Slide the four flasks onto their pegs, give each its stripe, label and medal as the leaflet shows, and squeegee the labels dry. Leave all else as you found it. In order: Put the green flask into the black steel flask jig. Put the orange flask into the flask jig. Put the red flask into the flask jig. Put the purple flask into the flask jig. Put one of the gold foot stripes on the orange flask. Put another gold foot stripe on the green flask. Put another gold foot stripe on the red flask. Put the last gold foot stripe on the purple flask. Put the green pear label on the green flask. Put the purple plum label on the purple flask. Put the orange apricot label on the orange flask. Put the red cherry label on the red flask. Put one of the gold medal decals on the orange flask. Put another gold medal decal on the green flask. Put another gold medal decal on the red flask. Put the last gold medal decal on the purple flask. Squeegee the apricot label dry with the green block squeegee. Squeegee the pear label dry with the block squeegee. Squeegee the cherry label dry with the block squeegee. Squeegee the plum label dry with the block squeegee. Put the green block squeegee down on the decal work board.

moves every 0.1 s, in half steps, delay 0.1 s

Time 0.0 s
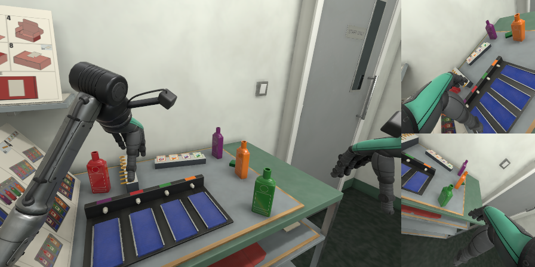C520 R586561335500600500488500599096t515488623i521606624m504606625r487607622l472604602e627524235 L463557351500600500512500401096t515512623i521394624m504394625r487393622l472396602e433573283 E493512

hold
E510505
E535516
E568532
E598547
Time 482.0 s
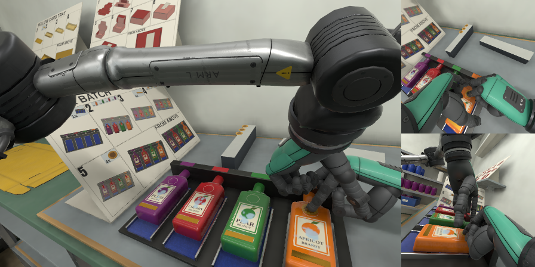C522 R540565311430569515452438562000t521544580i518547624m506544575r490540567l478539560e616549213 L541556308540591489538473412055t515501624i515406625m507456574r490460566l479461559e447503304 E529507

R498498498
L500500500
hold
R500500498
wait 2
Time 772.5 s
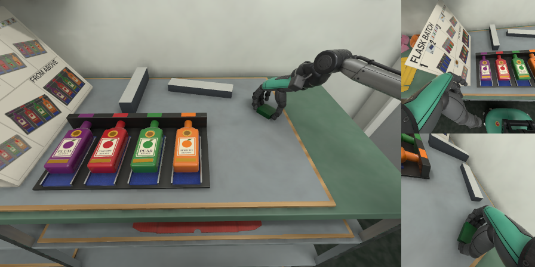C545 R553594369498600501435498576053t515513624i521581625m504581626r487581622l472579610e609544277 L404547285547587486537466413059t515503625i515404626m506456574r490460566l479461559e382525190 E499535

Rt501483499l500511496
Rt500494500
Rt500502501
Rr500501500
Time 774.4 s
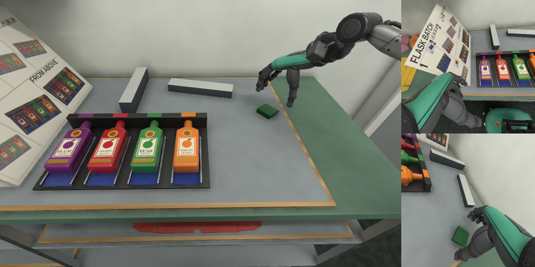C545 R555575364498600502435497576086t516496625i521597625m504597626r487597622l473595607e613539274 L404547285547587486537466413059t515503625i515404626m506456574r490460566l479461559e382525190 E499535

R511468438e533482459
R511472438
R511474438
R509474436
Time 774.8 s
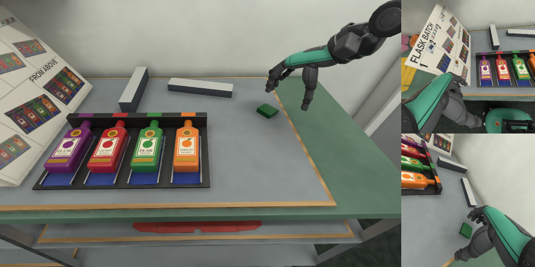C545 R557567350498600502435497576086t516496625i521597625m504597626r487597622l473595607e620536265 L404546285547587486537466413059t515503625i515404626m506456574r490460566l479461559e382525190 E499535

R509474436
R511472438
R511472438
R509472436
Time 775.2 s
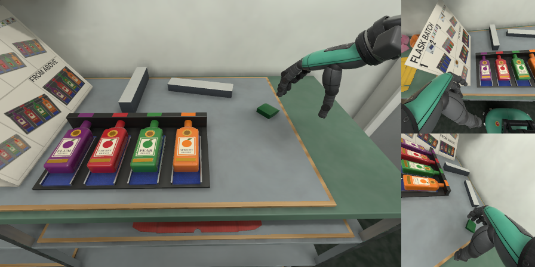C545 R559562336498600502435497576086t516496625i521597625m504597626r487597622l473595607e625534254 L404546285547587486537466413059t515503625i515404626m506456574r490460566l479461559e382525190 E499535

R509472436
R511470438
R511470440
R511472438
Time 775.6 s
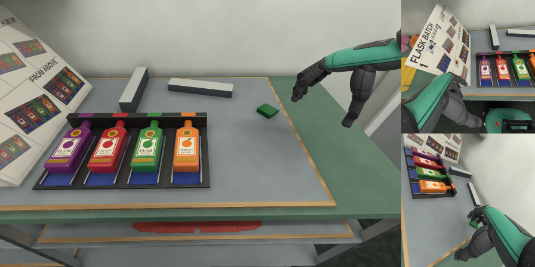C545 R561555323498600502435497576086t516496625i521597625m504597626r487597622l473595607e629533243 L404546285547587486537466413059t515503625i515404626m506456574r490460566l479461559e382525190 E499535

R509474440
R509478446
R509480452
R507480458
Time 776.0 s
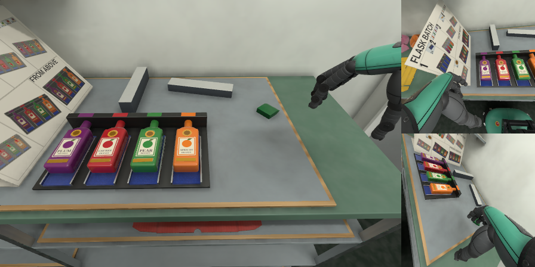C545 R563550310498600502435497576086t516496625i521597625m504597626r487597622l473595607e630532232 L404546285547587486537466413059t515503625i515404626m506456574r490460566l479461559e382525190 E499535

R507484466
R504488472
R502492482
hold
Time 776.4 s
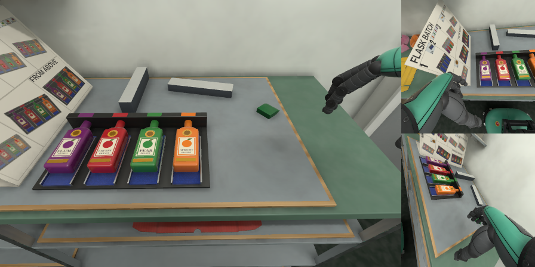C545 R564547303498600501435497576086t516496625i521597625m504597626r487597622l473595607e631532225 L404546285547587486537466413059t515503625i515404626m506456574r490460566l479461559e382525190 E499535

R500498500
hold
hold
hold
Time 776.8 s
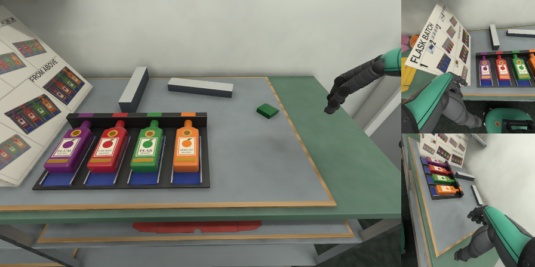C545 R564547302498600501435498576086t516496625i521597625m504597626r487597622l473595607e631532225 L404546285547587486537466413059t515503625i515404626m506456574r490460566l479461559e382525190 E499535

hold
hold
hold
hold
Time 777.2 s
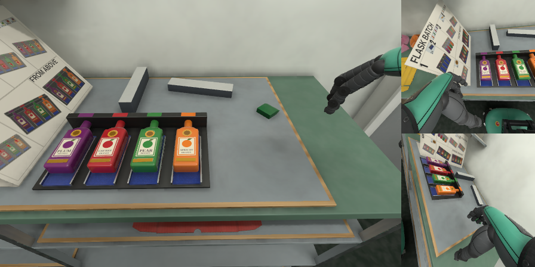C545 R564547303498600501435498576086t516496625i521597625m504597626r487597622l473595607e631532225 L404546285547587486537466413059t515503625i515404626m506456574r490460566l479461559e382525190 E499535

hold
hold
hold
hold
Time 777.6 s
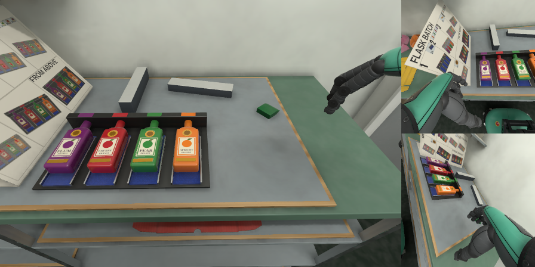C545 R564547303498600501435498576086t516496625i521597625m504597626r487597622l473595607e631532225 L404546285547587486537466413059t515503625i515404626m506456574r490460566l479461559e382525190 E499535

done
